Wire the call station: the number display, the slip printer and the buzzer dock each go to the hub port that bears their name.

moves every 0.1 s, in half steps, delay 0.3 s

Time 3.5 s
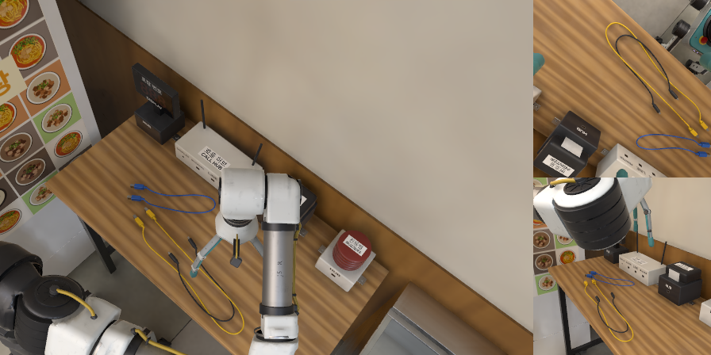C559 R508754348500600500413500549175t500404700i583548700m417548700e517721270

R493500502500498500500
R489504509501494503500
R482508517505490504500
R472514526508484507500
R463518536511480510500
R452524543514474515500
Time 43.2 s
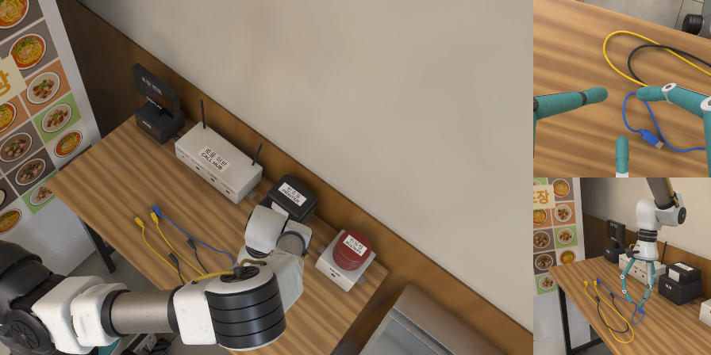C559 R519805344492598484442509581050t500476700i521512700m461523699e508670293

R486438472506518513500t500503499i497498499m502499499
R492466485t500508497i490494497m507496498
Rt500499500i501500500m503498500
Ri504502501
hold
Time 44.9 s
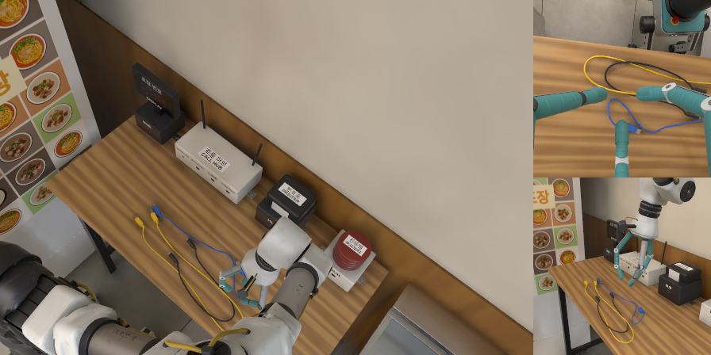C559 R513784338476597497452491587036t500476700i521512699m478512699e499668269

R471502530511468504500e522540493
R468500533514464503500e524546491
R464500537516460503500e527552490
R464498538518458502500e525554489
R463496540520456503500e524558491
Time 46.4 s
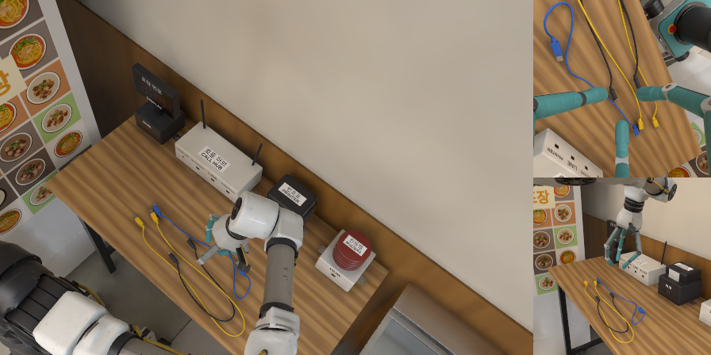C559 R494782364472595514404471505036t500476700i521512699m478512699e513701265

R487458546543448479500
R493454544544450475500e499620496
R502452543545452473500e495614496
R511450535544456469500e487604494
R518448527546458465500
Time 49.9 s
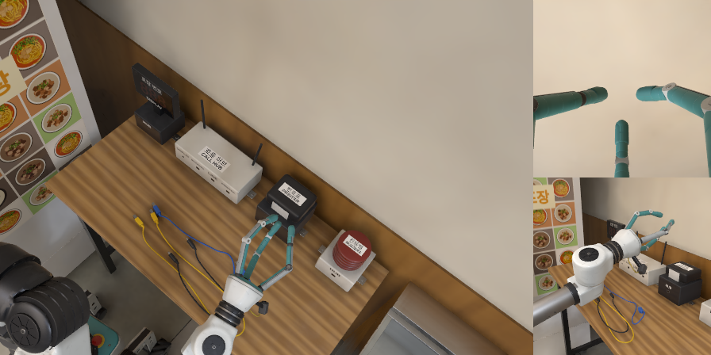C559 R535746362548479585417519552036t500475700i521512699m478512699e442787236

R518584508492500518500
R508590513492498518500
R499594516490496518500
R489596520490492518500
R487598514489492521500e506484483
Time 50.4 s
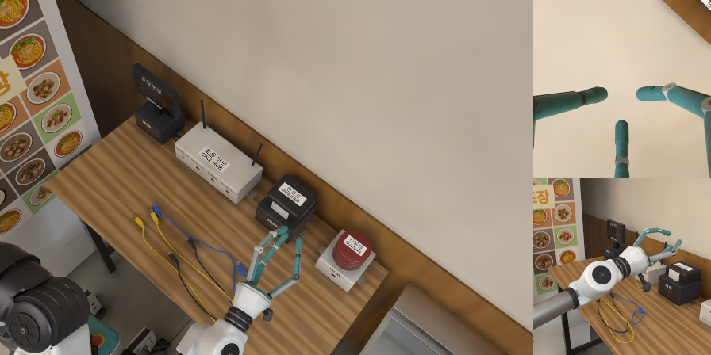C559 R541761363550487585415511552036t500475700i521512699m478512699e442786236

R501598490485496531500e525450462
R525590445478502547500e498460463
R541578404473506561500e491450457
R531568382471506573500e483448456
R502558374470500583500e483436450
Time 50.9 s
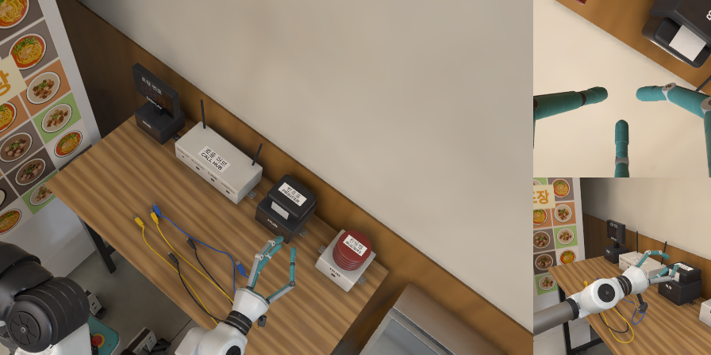C559 R542784362549503587413499549036t500475700i521512699m478512699e444781232

R472536377474496584500e488428449
R454506392478494577500e495428454
R444486409481494568500e503430461
R431468422483490562500e504430463
R417456432485486558500e505432466
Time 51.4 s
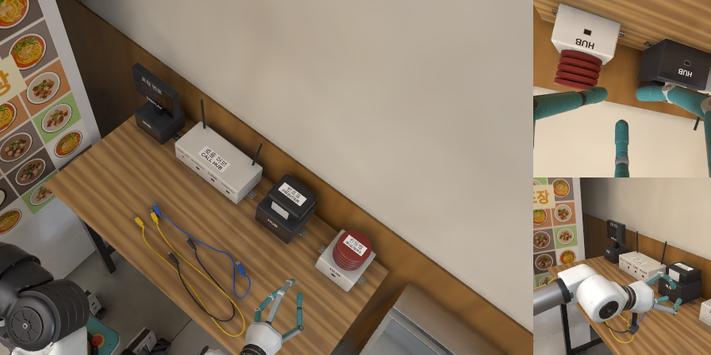C559 R545796340543538582422470555036t500475700i521512699m478512699e441773225

R408444441487484557500e508434471
R409444463491490564500e519450481
R432456490498502569500e534472494
R459476516502514570500e546496507
R483492530504522569500e549510512
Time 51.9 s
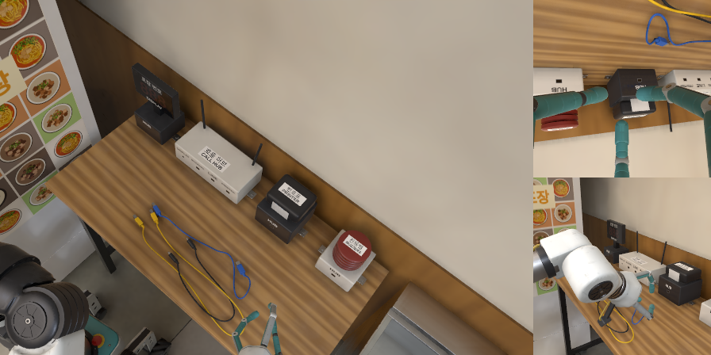C559 R526790323513561579439443554036t500475700i521512699m478512699e440756216

R494498536504526565500e551514517
R497498535500526561500e547518518
R497498533498526556500e544516519
R495498532497524554500e542518520
R496498530495524551500e538516519
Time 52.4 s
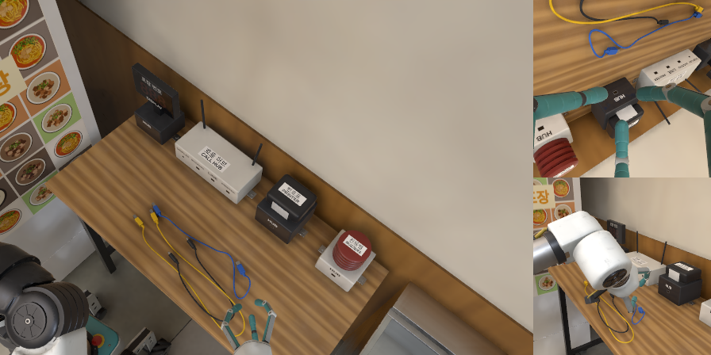C559 R520787328494560580480421558036t500475700i521512699m478512699e448757218

R497496528496522549500e540512520
R497496527495520547500e537508517
R495496526495520545500e533506515
R496494524494518542500e532508517
R495494521493516540500e530508517
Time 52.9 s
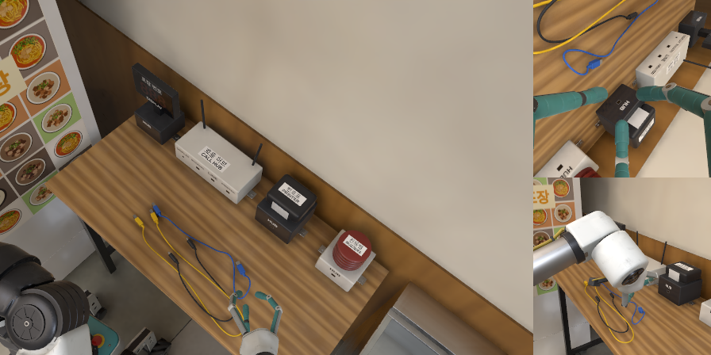C559 R519787333485558580519423560036t500475700i521512699m478512699e456760221

R495494520492516537500e530508517
R495494520493514533500e528506516
R496494518492514531500e525504513
R497492516492512529500e523504512
R497494514493512527500e521502511
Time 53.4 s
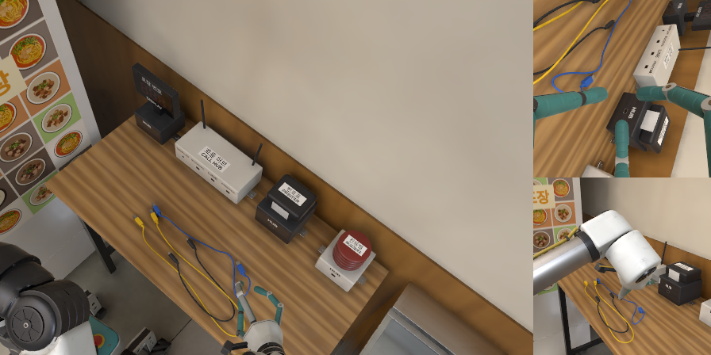C559 R518786338478557579548435560036t500475700i521512699m478512699e462761224

R497494514494510523500e521504513
R496496511495508521500e518502510
R496494511494508517500e516502510
R497496509495506515500e511502506
R497496508496506513500e510504508
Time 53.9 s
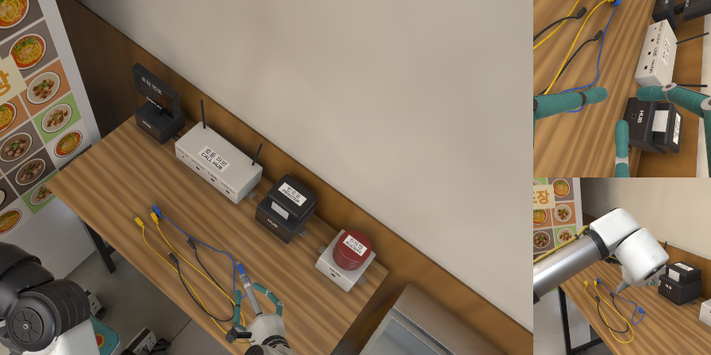C559 R517785340474556579562447558036t500475700i521512699m478512699e465761226

R496496505496504511500
R496496505497504509500
hold
R499496504499502504500
hold
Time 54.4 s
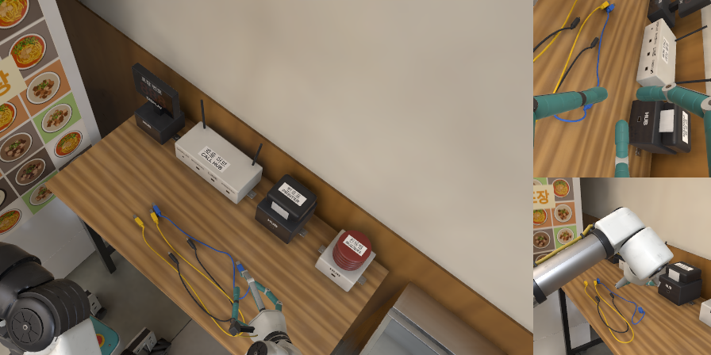C559 R517785342471556578570457557036t500475700i521512699m478512699e468762227

hold
hold
R500532519498496499500
R500568538498490499500
R500600555498484499500
R500614563497482497500
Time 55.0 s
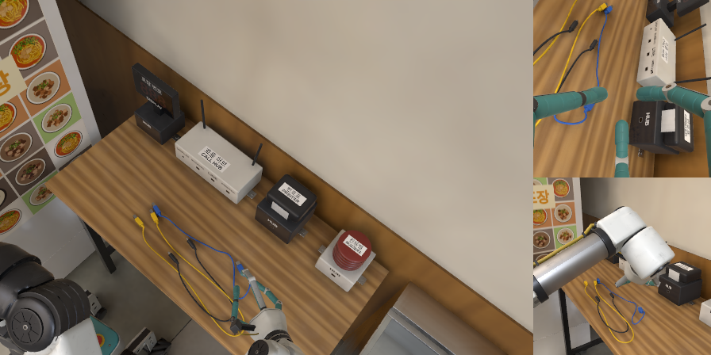C559 R517784342471556578571459556036t500475700i521512699m478512699e469761228

R501614566497484497500
R501610566497484497500e564498547
R500598555497486497500
R500580544497490497500
R497552527
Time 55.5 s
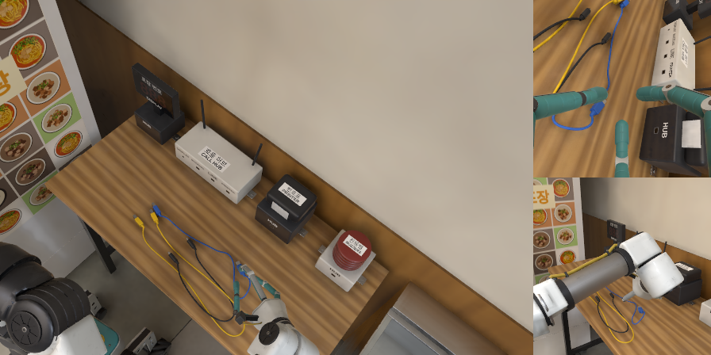C559 R517805353463557573564459565036t500475700i521512699m478512699e480763236

R497524514499498497500
hold
hold
hold
hold
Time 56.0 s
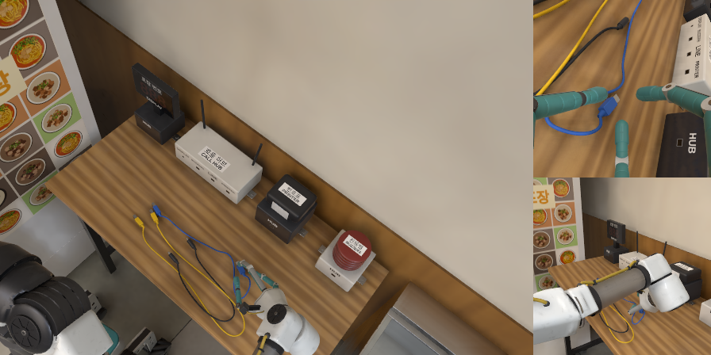C559 R517819361459558570560459569036t500475700i521512699m478512699e486763241

R497514514t500501500i499500500m501500500
R499532527500498500500t500506498i493496498m507496498
R499544534t500503500i498499500m501499500
R501546528498498499500t500504499i496498499m504498499
R496540518t500510498i489493497m511494497
R494532511t500499501i501501501m500500501
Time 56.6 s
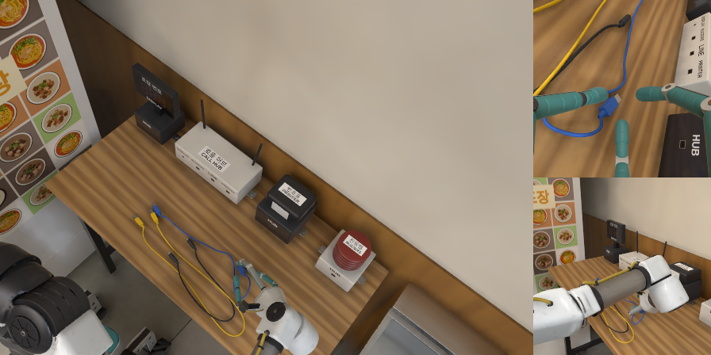C559 R517821362459558570560459569032t500477699i519511699m480511699e487763243

R494520506
Rm492504503e504500506
R498502499t500498500m497502501
Ri501500500
hold
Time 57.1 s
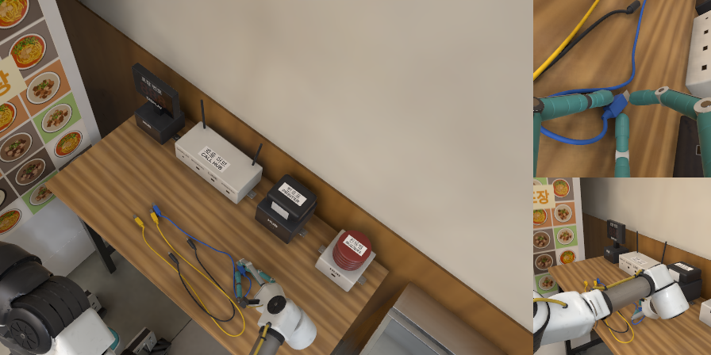C559 R517830367458559569559460570025t500480700i516509699m484509699e490765247

Rt500497500m499500500
Rt500506500m504497501
R498500499i501501500
hold
hold
Rt500502500
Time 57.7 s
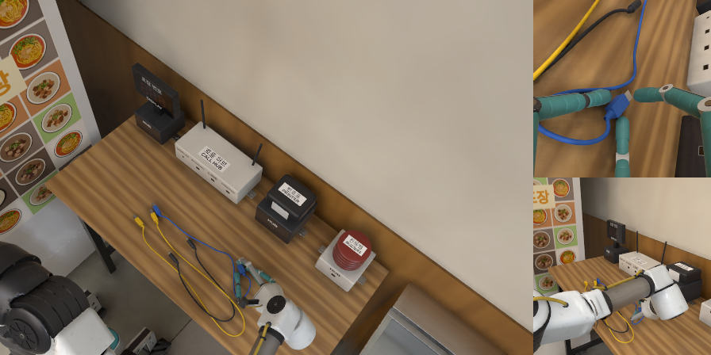C559 R517830367458559569559460570025t500483699i518511700m485510700e490765247

Rt500503500
Rt500504500
hold
Rt500503500m500498500
Rt500503500
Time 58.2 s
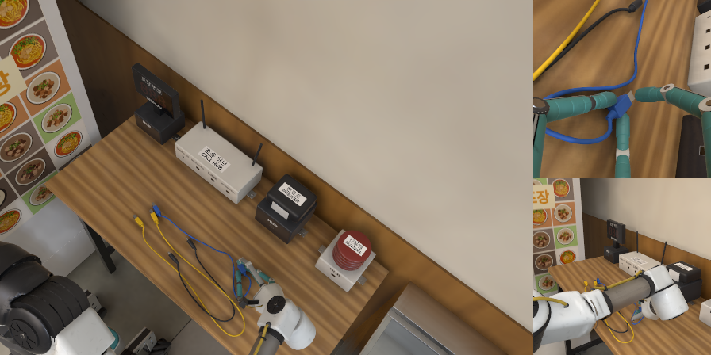C559 R517830367458559569559460570022t500487699i519511700m486509701e490765247

Rm501498500
Rt500504500
hold
hold
R498492499
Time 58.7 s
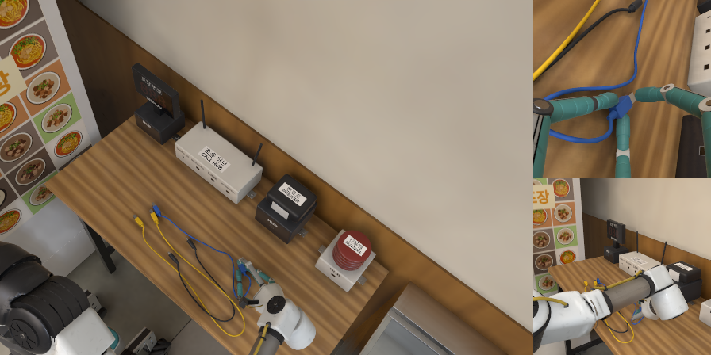C559 R517830367458559569559460570021t500489700i519511700m486510701e490765247

R500486500
R500476500
R500468500
R500460500
R498454499
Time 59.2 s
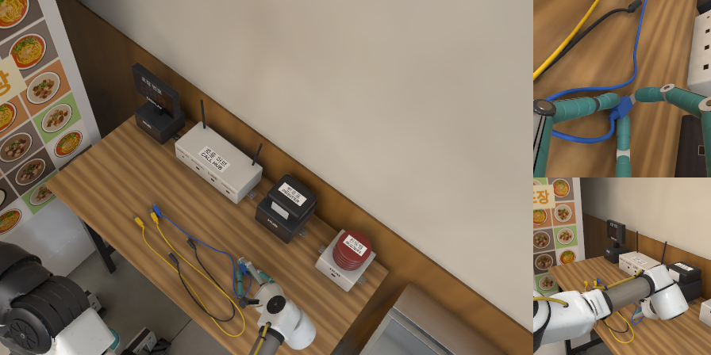C559 R517829367458559569559460570021t500490701i519511700m485510702e490765247

R498454499
R496460499
hold
R496486501
hold
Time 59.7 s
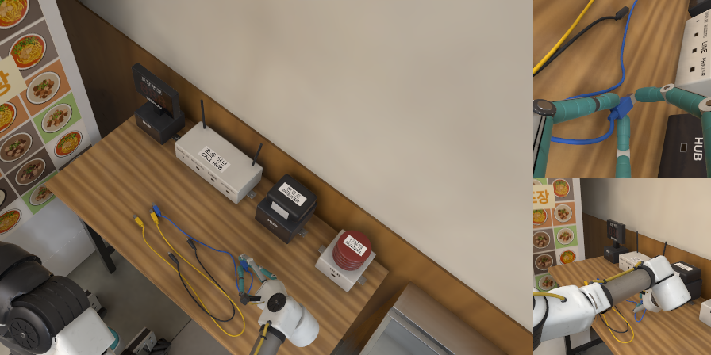C559 R518821367459559569559460570021t500490701i519511700m485510702e490762245

hold
R498496499
hold
hold
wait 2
R497496497
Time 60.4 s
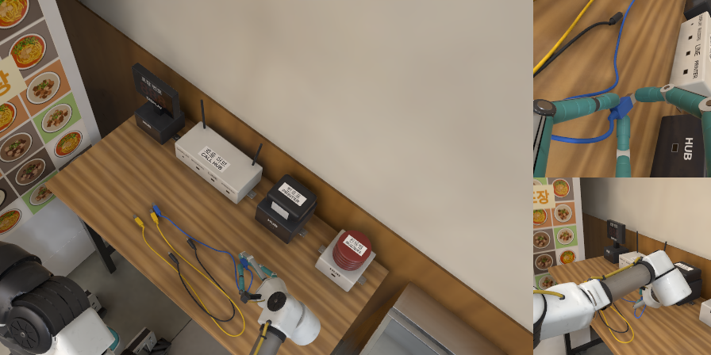C559 R517819367458559569559460570021t500490701i519511700m485510702e490762245

hold
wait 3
R495484503499512497500
R494468506497528495500
R494460513498538493500e460494457
R496460518498544493500e463492460
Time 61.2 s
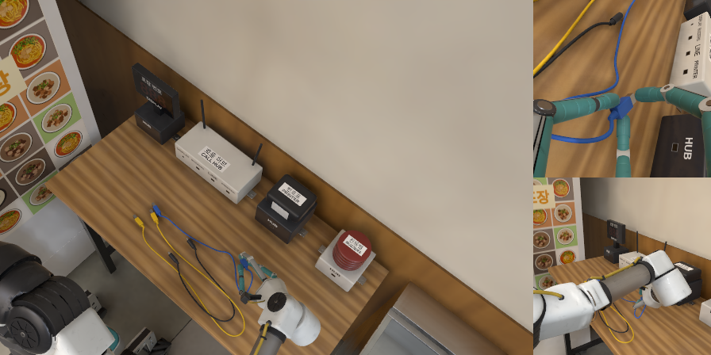C559 R517819366458559569559460570021t500490701i519511700m485510702e490762245

R502470524498544493500
R506478527498544493500
R509488530499544491500
R510494533499544491500
R511498535499544491500
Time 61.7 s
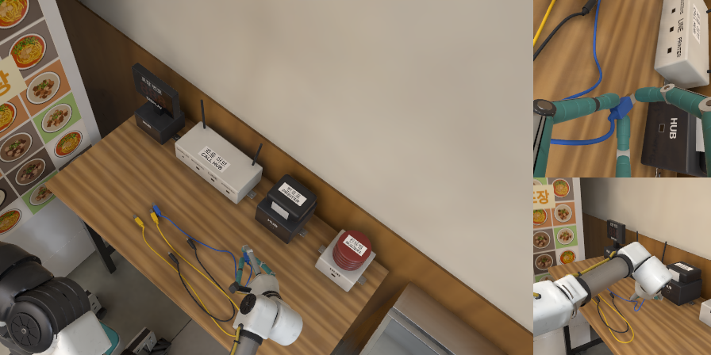C559 R519813370479562575573458555021t500490701i519511700m485510702e484760238

R512502538500544494500
R512504540500544494500
R514508541499546491500
R513510542499546491500
R514516541499544491500
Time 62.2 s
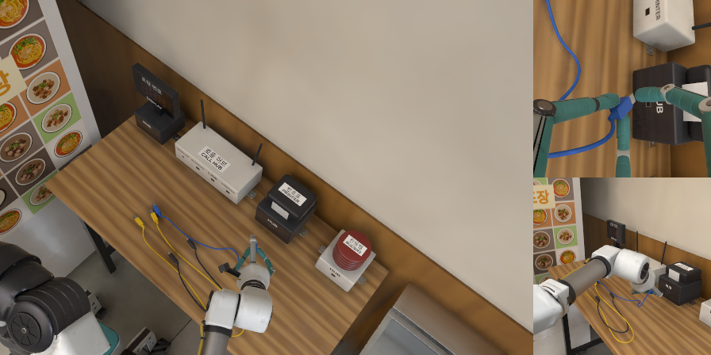C559 R523813376506564576584455531021t500490701i519511700m485510702e480765237

R515518537498538493500
R516522529498530493500
R511514518499518496500
hold
hold
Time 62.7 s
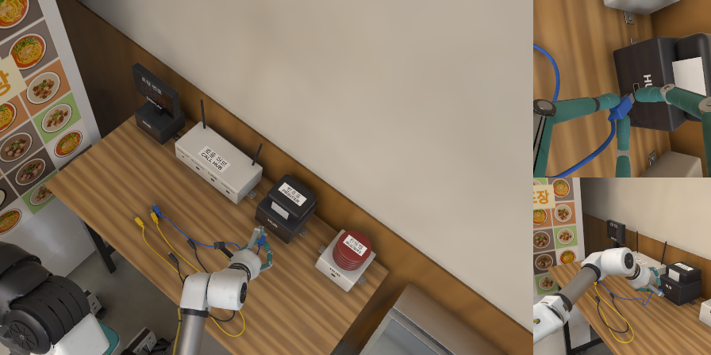C559 R528816384532564570587451505021t500490701i519511700m485510702e472786250

hold
R497498501
hold
R495500509502502501500
R490504522506504500500
R490508528508504501500e489520521
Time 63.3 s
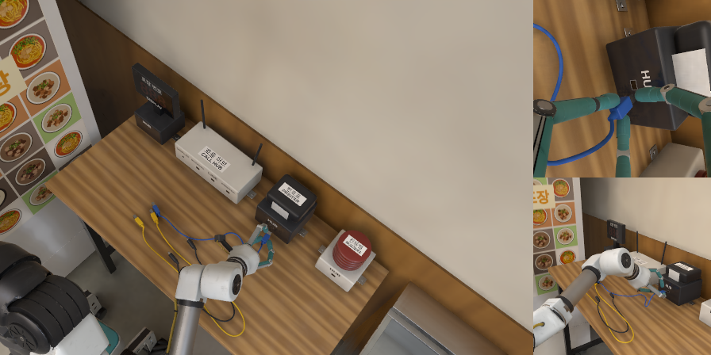C559 R531818386538564567586450499021t500490701i519511700m485510702e469792256

R495508526
R501506515
R506504508
R504504506
R503504505
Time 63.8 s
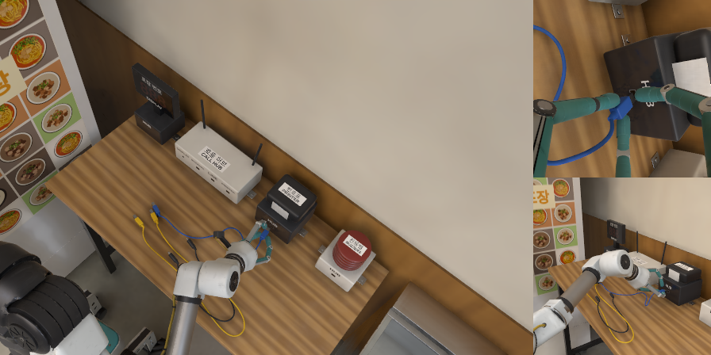C559 R530820390539562568587450495021t500490701i519511700m485510702e467795259

R501502504501504498500
R498502506505510497500
R496502507508514494500
R493502508511518493500
R493502508511516491500
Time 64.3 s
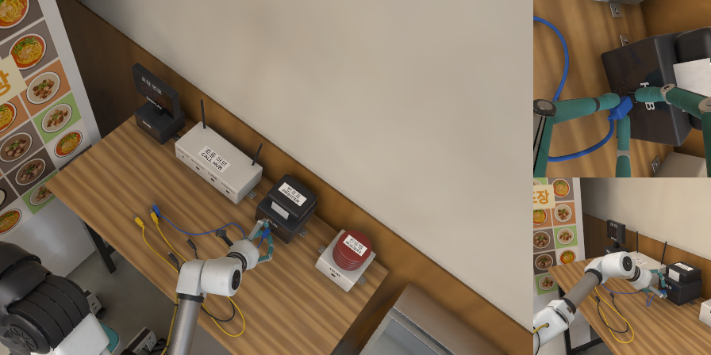C559 R531821392540561568587450495021t500490701i519511700m485510702e467796260

R493502508511514491500
R496502507509510492500
R497502503
hold
hold
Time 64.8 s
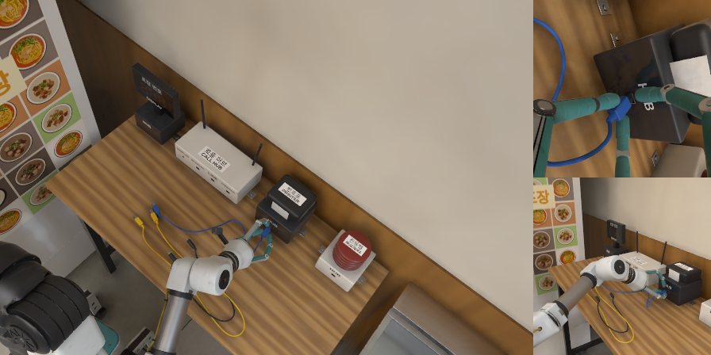C559 R531822393549555568583447482021t500490701i519511700m485510702e456804266

hold
R495496496
R494494492499500502500
R499486489491496508500
R504480489482494515500
